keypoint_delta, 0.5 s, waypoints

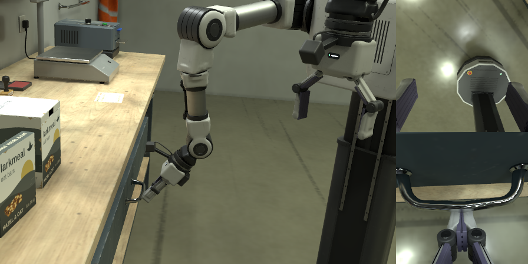R -93 609 1233, -61 79 4, 1 -4 100, 0. L 215 202 683, 0 100 0, -71 0 71, 96. Camera 650, 3 31 95, 100 -8 0

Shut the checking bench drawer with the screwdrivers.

R450512503476478490476480499 L499500501500500499500500499
